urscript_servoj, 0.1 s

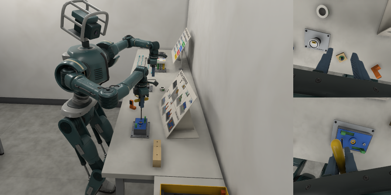R joints 86 28 -82 110 -92 97 -139, 397 -65 151, 0 0 -100, 65 -76 0, 13. L joints 114 86 -107 121 -85 96 50, 344 379 178, 0 0 -100, 25 -97 0, 42. Torso joints 419. Base. Camera 793 -1294 851, -25 86 -45, 96 29 2
servoj([1.4975, 0.4866, -1.4389, 1.9150, -1.5993, 1.6867, -2.4217]) # right
rq_move(225) # right
servoj([1.9903, 1.4959, -1.8595, 2.1171, -1.4750, 1.6694, 0.8747]) # left
rq_move(157) # left
set_torso([0.419])
set_base([0.000, 0.000, 0.0000])

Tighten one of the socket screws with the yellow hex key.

servoj([1.4957, 0.4868, -1.4403, 1.9150, -1.6012, 1.6851, -2.4224]) # right
rq_move(254) # right
set_base([0.000, 0.000, 0.0003])
